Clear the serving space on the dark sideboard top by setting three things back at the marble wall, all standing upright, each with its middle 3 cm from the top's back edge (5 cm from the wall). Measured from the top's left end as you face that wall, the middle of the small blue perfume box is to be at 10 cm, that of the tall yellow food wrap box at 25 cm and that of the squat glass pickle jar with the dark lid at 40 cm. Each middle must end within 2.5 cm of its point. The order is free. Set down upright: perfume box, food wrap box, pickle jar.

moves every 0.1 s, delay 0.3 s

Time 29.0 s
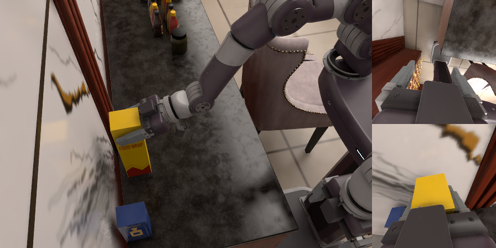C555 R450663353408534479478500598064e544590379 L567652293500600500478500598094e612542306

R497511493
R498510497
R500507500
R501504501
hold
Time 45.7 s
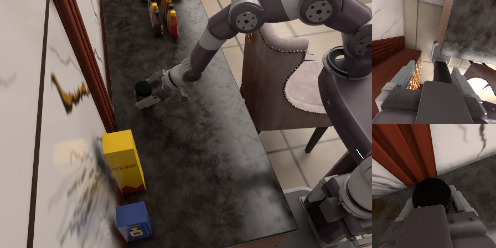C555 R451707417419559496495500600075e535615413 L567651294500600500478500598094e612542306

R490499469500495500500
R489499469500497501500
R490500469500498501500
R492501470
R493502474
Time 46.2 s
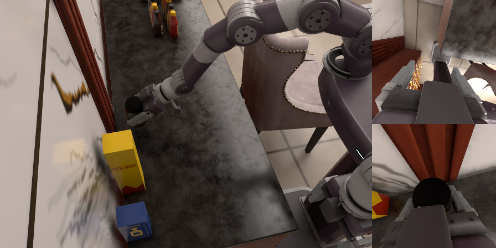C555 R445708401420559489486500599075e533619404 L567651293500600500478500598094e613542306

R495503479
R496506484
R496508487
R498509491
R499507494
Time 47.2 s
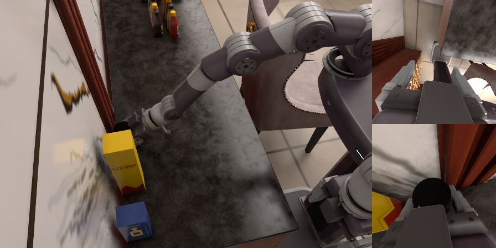C555 R439716383420559488485500599075e533632395 L567652293500600500478500598094e613542306

hold
hold
R502498501
hold
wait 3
R501499500
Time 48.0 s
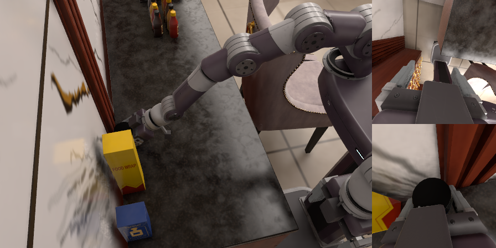C555 R439716383420559488485500599075e533632395 L567652293500600500478500598094e613542306

R501500500
R502501500
hold
R502500500
hold
R502499501
R502499501
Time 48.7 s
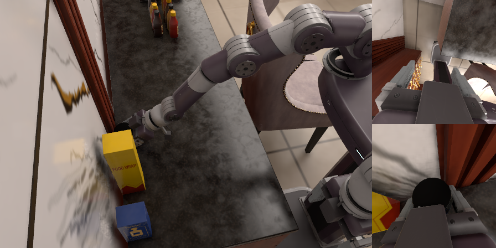C555 R439717383420559488485500599075e533633395 L567652293500600500478500598094e613542306

R502500500
hold
hold
R501500500
R501501500
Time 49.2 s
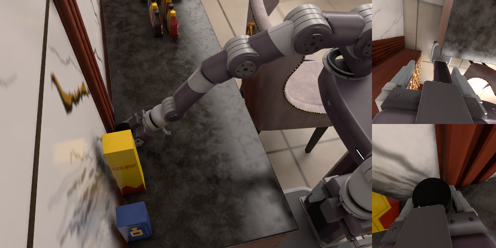C555 R439718384420559488485500599075e533634395 L567651293500600500478500598094e612542306

R502498500
hold
hold
hold
R501498500
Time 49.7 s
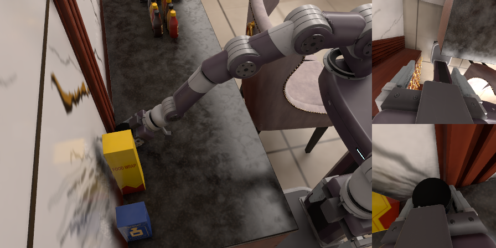C555 R439718384420559488485500599075e533634395 L567652293500600500478500598094e612543306

hold
hold
hold
R500500500500500500519
hold
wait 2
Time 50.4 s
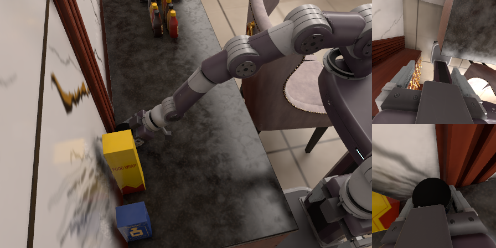C555 R439718383420559488485500599078e533634395 L567651293500600500478500598094e612542306

R502498500
R504496500
R507494501
R512492502
R516488502
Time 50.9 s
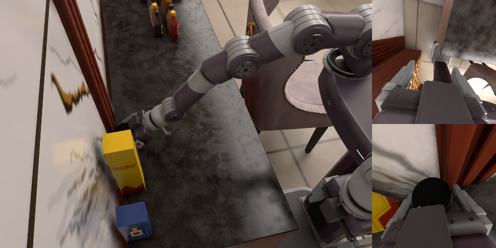C555 R439718383420559488485500599094e533633395 L567652293500600500478500598094e612542306

R521485502
R524483502
R525481503
R526480504
R526479505
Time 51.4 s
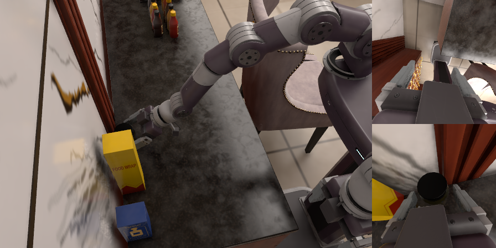C555 R448711385420559488485500599094e534620395 L567652293500600500478500598094e612542306

R527479505
R528479504
R528480504
R528481505
R527481505
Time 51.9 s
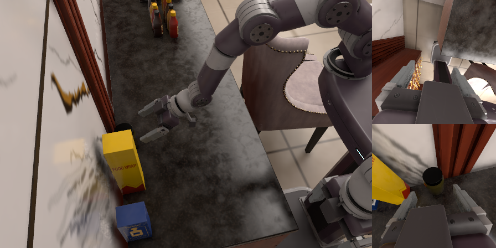C555 R464699387420559488485500599094e539604396 L567652293500600500478500598094e612543306

R526480504
R525481504
R522483503
R518485502
R514490502
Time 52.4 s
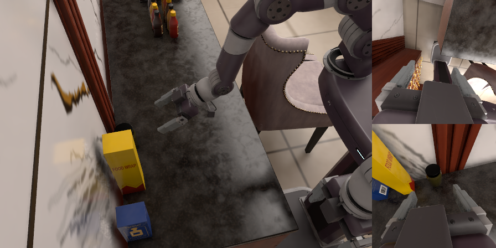C555 R477690389420559488485500599094e546591398 L567652293500600500478500598094e612543306

R509494502
R504497501
hold
hold
hold
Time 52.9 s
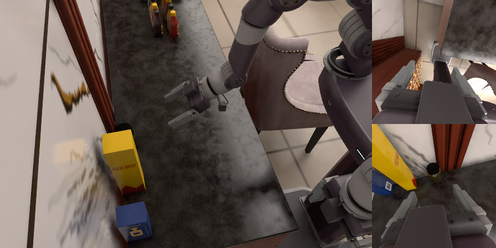C555 R483686390420559488485500599094e549586398 L567652293500600500478500598094e612543305

hold
hold
hold
hold
hold
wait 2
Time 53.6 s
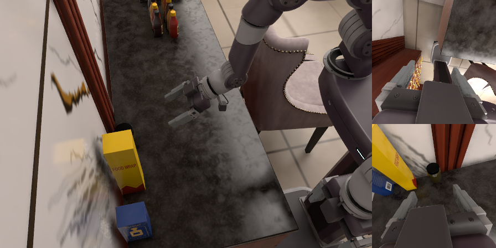C555 R483686390420559488485500599094e549585398 L567652293500600500478500598094e612543306

hold
hold
hold
hold
hold
